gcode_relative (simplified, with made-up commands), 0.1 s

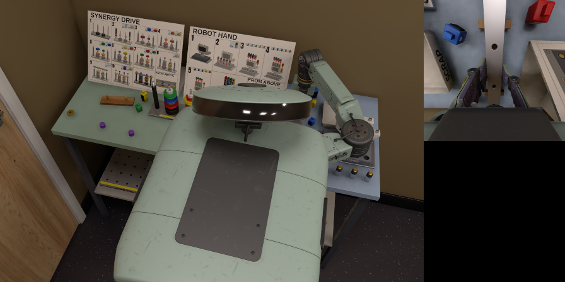R 720 -137 26, 0 0 -100, -2 100 0, 29. Base. Camera -410 -62 1175, 59 16 -79, 25 -97 0

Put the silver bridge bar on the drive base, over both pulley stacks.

G91 G1 X-0.1 Y-0.1 Z5.7 A0.0 B0.0 C0.0 S1.3
